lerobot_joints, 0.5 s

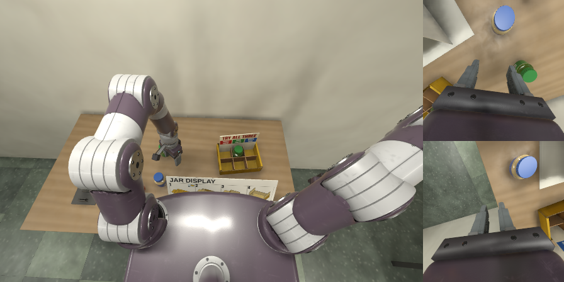R joints 57 29 34 118 -11 0 -37, 207 -412 160, 0 0 -100, 16 99 0, 24. L joints -2 26 52 90 -15 19 -23, 361 195 139, -10 9 -99, 64 77 0, 62. Torso joints 850. Base. Camera 9 0 909, 51 1 -86, 3 -100 0
{"right_j1.pos": 56.8, "right_j2.pos": 28.7, "right_j3.pos": 33.7, "right_j4.pos": 117.9, "right_j5.pos": -11.1, "right_j6.pos": -0.4, "right_j7.pos": -36.6, "right_grip.pos": 26, "left_j1.pos": -2.2, "left_j2.pos": 25.5, "left_j3.pos": 51.7, "left_j4.pos": 90.4, "left_j5.pos": -14.9, "left_j6.pos": 18.9, "left_j7.pos": -23.0, "left_grip.pos": 66, "t1.pos": 849.7, "forward.pos": 0.0, "left.pos": 0.0, "turn_left.pos": 0.0}

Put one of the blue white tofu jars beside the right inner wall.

{"right_j1.pos": 56.8, "right_j2.pos": 28.6, "right_j3.pos": 33.8, "right_j4.pos": 117.9, "right_j5.pos": -11.1, "right_j6.pos": -0.3, "right_j7.pos": -36.6, "right_grip.pos": 26, "left_j1.pos": 8.2, "left_j2.pos": 23.6, "left_j3.pos": 54.3, "left_j4.pos": 92.9, "left_j5.pos": -11.9, "left_j6.pos": 16.3, "left_j7.pos": -14.7, "left_grip.pos": 66, "t1.pos": 849.7, "forward.pos": 0.0, "left.pos": 0.0, "turn_left.pos": 0.0}
